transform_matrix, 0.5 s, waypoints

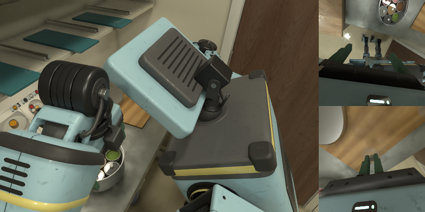R 455 -371 973, 0 0 -100, -57 -82 0, 13. L 309 218 1206, 0 -21 -98, -2 -98 21, 110. Base. Camera 129 464 1582, 22 -75 -63, -95 -31 4
right matrix: 0.824 -0.566 0.001 0.455 -0.566 -0.824 -0.002 -0.371 0.002 0.001 -1.000 0.973; gripper: 0.013
left matrix: 1.000 -0.019 0.004 0.309 -0.018 -0.978 -0.210 0.218 0.008 0.210 -0.978 1.206; gripper: 0.110
base: 0.000 0.000 0.000

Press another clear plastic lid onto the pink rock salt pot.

right matrix: 0.825 -0.566 0.004 0.494 -0.566 -0.825 0.002 -0.183 0.002 -0.004 -1.000 0.972; gripper: 0.007
left matrix: 1.000 -0.019 0.005 0.308 -0.018 -0.977 -0.211 0.218 0.009 0.210 -0.978 1.206
